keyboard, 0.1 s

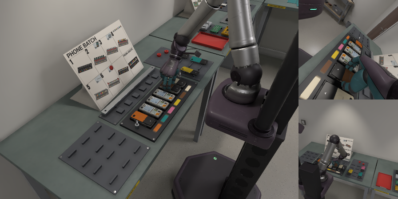R 111 709 903, -1 100 0, -53 0 -85, 40, tips 15 19 124, 24 74 125, 6 75 125, -10 42 56, -22 41 51. Camera 737, 0 67 75, 100 0 0

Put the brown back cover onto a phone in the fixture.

> a1 s1 x15
